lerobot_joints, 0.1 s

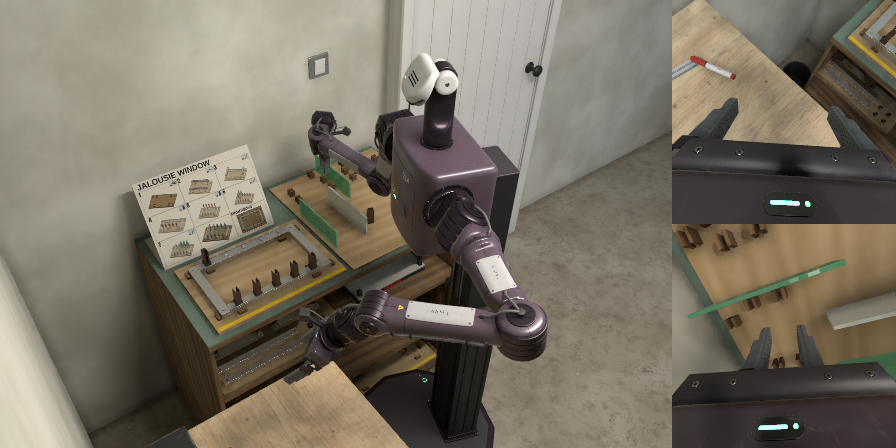R joints -6 25 57 85 59 -106 58, 181 -686 130, -3 -12 -99, -12 99 -11, 30. L joints 117 92 -127 128 -42 -9 90, 473 273 266, 56 -32 -77, -50 -87 0, 110. Torso joints 890. Base. Camera 599 1207 1425, -18 -76 -63, -97 25 -2
{"right_j1.pos": -5.7, "right_j2.pos": 24.8, "right_j3.pos": 56.8, "right_j4.pos": 85.1, "right_j5.pos": 59.4, "right_j6.pos": -105.7, "right_j7.pos": 57.9, "right_grip.pos": 28, "left_j1.pos": 117.3, "left_j2.pos": 92.1, "left_j3.pos": -127.4, "left_j4.pos": 127.6, "left_j5.pos": -42.1, "left_j6.pos": -8.7, "left_j7.pos": 89.7, "left_grip.pos": 100, "t1.pos": 889.8, "forward.pos": 0.0, "left.pos": 0.0, "turn_left.pos": 0.0}

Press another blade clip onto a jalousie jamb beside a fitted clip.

{"right_j1.pos": -4.5, "right_j2.pos": 29.0, "right_j3.pos": 65.1, "right_j4.pos": 76.2, "right_j5.pos": 59.5, "right_j6.pos": -104.9, "right_j7.pos": 59.2, "right_grip.pos": 28, "left_j1.pos": 117.3, "left_j2.pos": 92.0, "left_j3.pos": -127.4, "left_j4.pos": 127.6, "left_j5.pos": -42.1, "left_j6.pos": -8.7, "left_j7.pos": 89.7, "left_grip.pos": 100, "t1.pos": 889.8, "forward.pos": -0.1, "left.pos": 0.1, "turn_left.pos": 0.0}
